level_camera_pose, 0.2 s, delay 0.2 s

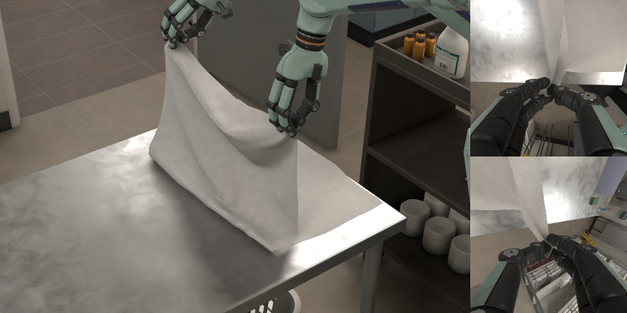R -148 840 1720, -63 77 -10, -61 -58 -54, 0, tips 0 -7 177, 15 5 179, -15 9 178. L 110 879 1387, -20 97 -14, 79 24 56, 0, tips 0 8 176, 15 -6 179, -15 -1 177. Camera 1191, 0 57 82, 100 0 0
R463710680437577490439442446000t500500500i500500500m500500500 L528720597480597486579524556000t500500500i500500500m500500500

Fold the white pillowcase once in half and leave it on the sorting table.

R451705671422562491451431446000t500526485i500480490m500480490 L520715593480597486579525556000t500475486i500522489m500517491
